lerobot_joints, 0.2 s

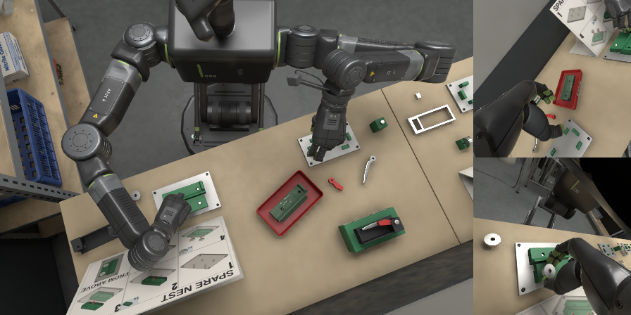R joints 106 22 -93 61 128 -112 -116, 509 -138 57, -1 0 -100, -95 30 1, 27, tips 15 24 125, 24 68 126, 6 65 126, -10 40 66, -21 39 59. L joints 138 75 -80 140 100 -95 63, 330 247 192, 0 0 -100, -100 8 0, 52, tips 15 -13 124, 23 -80 125, 6 -81 125, -10 -41 66, -21 -39 59. Torso joints 182. Base. Camera 574 45 1009, -23 0 -97, -1 100 0
{"right_j1.pos": 105.8, "right_j2.pos": 22.5, "right_j3.pos": -92.9, "right_j4.pos": 61.3, "right_j5.pos": 128.5, "right_j6.pos": -111.8, "right_j7.pos": -116.3, "right_grip.pos": 29, "right_thumb_x.pos": 15.1, "right_thumb_y.pos": 23.9, "right_thumb_z.pos": 124.6, "right_index_x.pos": 23.8, "right_index_y.pos": 67.6, "right_index_z.pos": 126.0, "right_middle_x.pos": 6.3, "right_middle_y.pos": 65.2, "right_middle_z.pos": 125.5, "right_ring_x.pos": -9.6, "right_ring_y.pos": 40.4, "right_ring_z.pos": 65.9, "right_little_x.pos": -21.3, "right_little_y.pos": 38.6, "right_little_z.pos": 59.4, "left_j1.pos": 137.9, "left_j2.pos": 74.7, "left_j3.pos": -80.3, "left_j4.pos": 139.9, "left_j5.pos": 100.0, "left_j6.pos": -94.5, "left_j7.pos": 62.5, "left_grip.pos": 54, "left_thumb_x.pos": 15.2, "left_thumb_y.pos": -13.3, "left_thumb_z.pos": 124.4, "left_index_x.pos": 23.2, "left_index_y.pos": -80.1, "left_index_z.pos": 125.4, "left_middle_x.pos": 6.3, "left_middle_y.pos": -80.5, "left_middle_z.pos": 125.1, "left_ring_x.pos": -10.3, "left_ring_y.pos": -40.6, "left_ring_z.pos": 66.4, "left_little_x.pos": -21.4, "left_little_y.pos": -38.8, "left_little_z.pos": 59.3, "t1.pos": 182.2, "forward.pos": 0.0, "left.pos": 0.0, "turn_left.pos": 0.0}

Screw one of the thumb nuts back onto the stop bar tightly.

{"right_j1.pos": 105.7, "right_j2.pos": 22.6, "right_j3.pos": -93.0, "right_j4.pos": 61.5, "right_j5.pos": 128.2, "right_j6.pos": -111.4, "right_j7.pos": -116.3, "right_grip.pos": 23, "right_thumb_x.pos": 14.5, "right_thumb_y.pos": 22.6, "right_thumb_z.pos": 124.5, "right_index_x.pos": 23.8, "right_index_y.pos": 60.6, "right_index_z.pos": 126.0, "right_middle_x.pos": 6.3, "right_middle_y.pos": 59.2, "right_middle_z.pos": 125.6, "right_ring_x.pos": -9.6, "right_ring_y.pos": 40.5, "right_ring_z.pos": 65.4, "right_little_x.pos": -21.2, "right_little_y.pos": 38.4, "right_little_z.pos": 59.4, "left_j1.pos": 137.9, "left_j2.pos": 74.6, "left_j3.pos": -80.3, "left_j4.pos": 139.9, "left_j5.pos": 100.0, "left_j6.pos": -94.5, "left_j7.pos": 62.5, "left_grip.pos": 54, "left_thumb_x.pos": 15.2, "left_thumb_y.pos": -12.7, "left_thumb_z.pos": 124.4, "left_index_x.pos": 23.3, "left_index_y.pos": -80.4, "left_index_z.pos": 125.4, "left_middle_x.pos": 6.3, "left_middle_y.pos": -80.7, "left_middle_z.pos": 125.6, "left_ring_x.pos": -10.3, "left_ring_y.pos": -40.6, "left_ring_z.pos": 66.5, "left_little_x.pos": -21.2, "left_little_y.pos": -38.8, "left_little_z.pos": 59.3, "t1.pos": 182.0, "forward.pos": -0.1, "left.pos": 0.1, "turn_left.pos": 0.0}
